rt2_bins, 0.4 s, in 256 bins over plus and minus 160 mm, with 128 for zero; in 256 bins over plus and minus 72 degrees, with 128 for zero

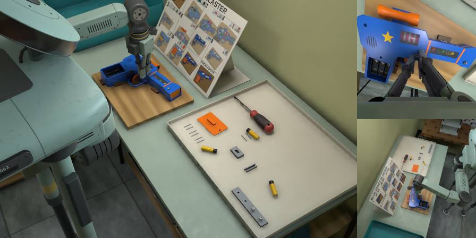R 573 275 75, -1 -1 -100, 27 -96 0, 8. Base. Camera -41 -734 1004, 43 56 -71, 78 -62 -3

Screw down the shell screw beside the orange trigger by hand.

0 129 132 128 128 128 40 255 128 128 128
